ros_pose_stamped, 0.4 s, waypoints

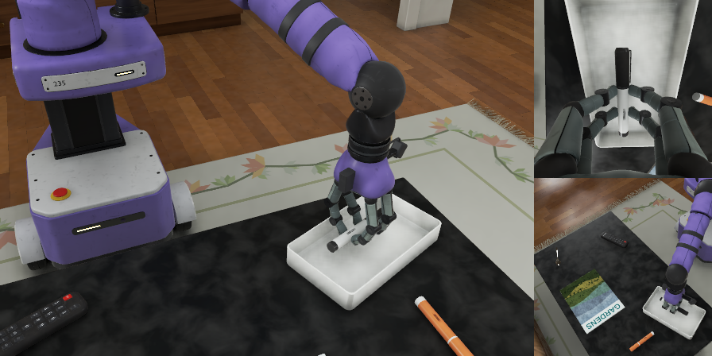R 637 368 51, 0 0 -100, 94 33 0, 11, tips 18 -13 146, 18 14 146, -18 13 146, -18 -14 146. Camera 1166 -16 624, -74 31 -60, 39 92 0
pose: {position: {x: 0.6366, y: 0.3676, z: 0.0511}, orientation: {x: -0.578, y: -0.816, z: -0.001, w: 0.000}}
gripper: {position: 0.0111}
thumb: {thumb_x: 0.0184, thumb_y: -0.0134, thumb_z: 0.1459}
index: {index_x: 0.0184, index_y: 0.0138, index_z: 0.1460}
middle: {middle_x: -0.0184, middle_y: 0.0135, middle_z: 0.1459}
ring: {ring_x: -0.0184, ring_y: -0.0139, ring_z: 0.1457}

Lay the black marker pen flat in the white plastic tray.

pose: {position: {x: 0.6364, y: 0.3674, z: 0.0402}, orientation: {x: -0.578, y: -0.816, z: -0.001, w: 0.001}}
gripper: {position: 0.0000}
thumb: {thumb_x: 0.0184, thumb_y: -0.0009, thumb_z: 0.1402}
index: {index_x: 0.0184, index_y: -0.0045, index_z: 0.1381}
middle: {middle_x: -0.0184, middle_y: -0.0036, middle_z: 0.1388}
ring: {ring_x: -0.0184, ring_y: 0.0031, ring_z: 0.1387}
